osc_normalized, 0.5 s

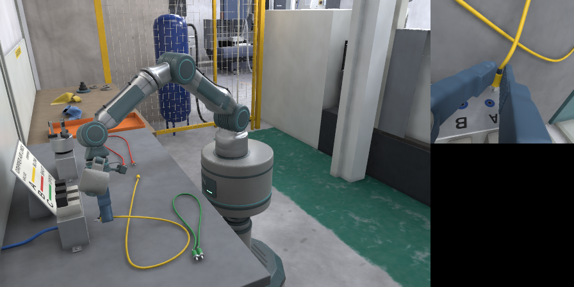R 662 325 53, 2 35 -94, 5 94 35, 10. Base. Camera 768 1195 618, -44 -81 -38, -88 48 -1

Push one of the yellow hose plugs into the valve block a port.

[0.044, 0.002, 0.009, -0.012, 0.010, 0.000, 0.99, 0.000, 0.000, 0.000]
